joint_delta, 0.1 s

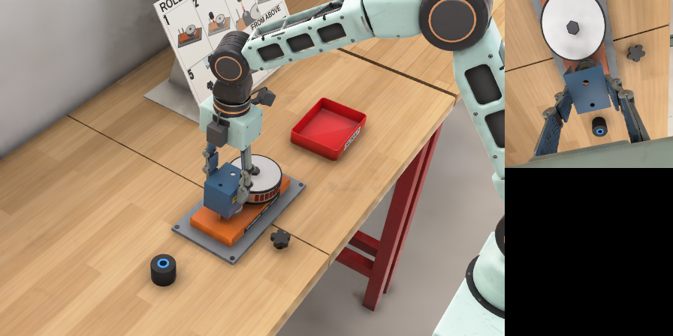R joints 5 32 19 92 -12 58 -72, 551 85 975, 0 0 -100, -100 0 0, 57. Torso joints 352. Base. Camera 27 882 1890, 38 -64 -67, -83 -56 7

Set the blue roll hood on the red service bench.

R503481505481508538494490
